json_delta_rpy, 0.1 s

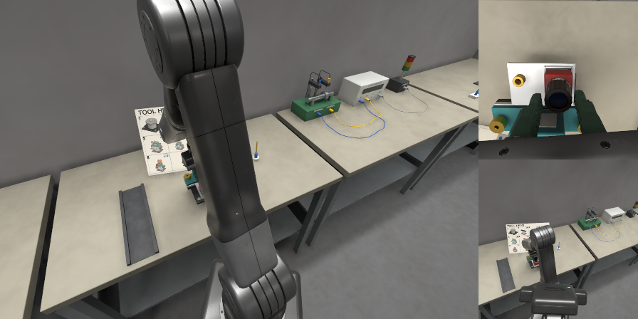R 413 215 167, 0 0 -100, -65 76 0, 39. Base. Camera -87 13 736, 72 10 -68, 14 -99 0

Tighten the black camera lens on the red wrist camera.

{"arm": {"rotation": {"roll": 0.0, "pitch": 0.0, "yaw": 11.9}}}
